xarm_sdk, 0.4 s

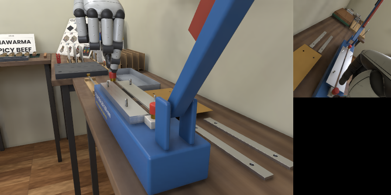R 544 36 119, 1 0 -100, -5 -100 0, 17, tips 22 40 176, 21 93 178, 9 62 105, -14 57 94, -30 55 85. Base. Camera 411 -507 205, 37 88 -31, 92 -39 0
arm.set_servo_cartesian([544.1, 36.4, 119.3, -179.8, -0.3, -2.7])
arm.set_gripper_position(103)
arm.move_thumb(21.8, 39.5, 176.3)
arm.move_index(21.4, 92.7, 178.4)
arm.move_middle(8.7, 62.1, 105.3)
arm.move_ring(-13.8, 57.0, 94.0)
arm.move_little(-30.2, 55.4, 84.8)
base.move(0.0, 0.0, 0.0)

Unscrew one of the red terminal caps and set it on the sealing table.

arm.set_servo_cartesian([543.8, 36.1, 116.6, -180.0, -0.2, -2.9])
arm.set_gripper_position(102)
arm.move_thumb(21.6, 39.8, 176.3)
arm.move_index(21.0, 92.4, 178.3)
arm.move_middle(8.5, 62.3, 105.7)
arm.move_ring(-13.9, 57.1, 93.3)
arm.move_little(-29.9, 55.4, 85.2)
base.move(-0.1, 0.0, 0.0)
